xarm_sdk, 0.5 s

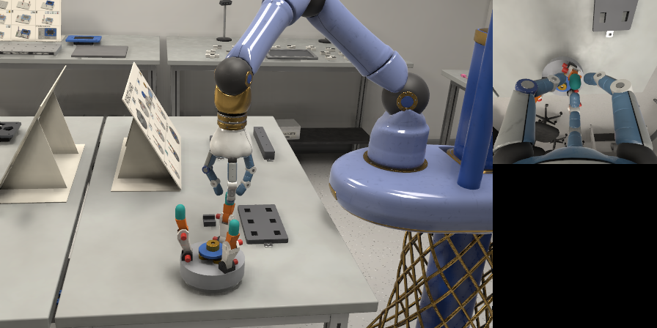R 503 183 992, -1 0 -100, -84 54 0, 33, tips 0 -24 146, 21 12 146, -21 12 146. Base. Camera 648 1281 1526, -15 -91 -39, -99 14 4
arm.set_servo_cartesian([502.6, 183.0, 991.9, 179.7, -0.2, -122.7])
arm.set_gripper_position(196)
arm.move_thumb(0.0, -24.3, 146.4)
arm.move_index(21.1, 12.3, 146.3)
arm.move_middle(-21.2, 12.1, 146.1)
base.move(0.0, 0.0, 0.0)

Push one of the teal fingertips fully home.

arm.set_servo_cartesian([501.2, 181.2, 983.4, 179.8, -0.1, -122.7])
arm.set_gripper_position(199)
arm.move_thumb(0.0, -24.4, 146.4)
arm.move_index(21.3, 12.3, 146.2)
arm.move_middle(-21.2, 12.5, 146.1)
base.move(0.2, 0.0, 0.0)
